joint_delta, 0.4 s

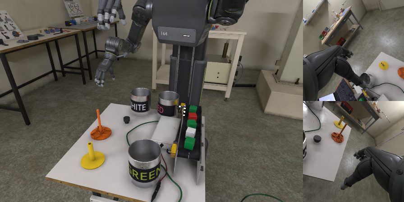R joints -35 32 14 144 24 -72 19, 326 -294 807, -1 0 -100, 100 0 -1, 81, tips 13 -10 103, 18 89 104, 3 90 105, -11 90 102, -24 88 86. L joints 116 15 -95 86 80 -81 72, 573 -19 1133, -1 1 -100, -100 0 1, 81, tips 13 10 103, 18 -89 104, 3 -90 105, -11 -90 102, -24 -88 86. Torso joints 693. Base. Camera 1010 344 1196, -77 -42 -48, -48 87 2

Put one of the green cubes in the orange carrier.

R504502499494503501499500 L497494499490500502496500 B500500500
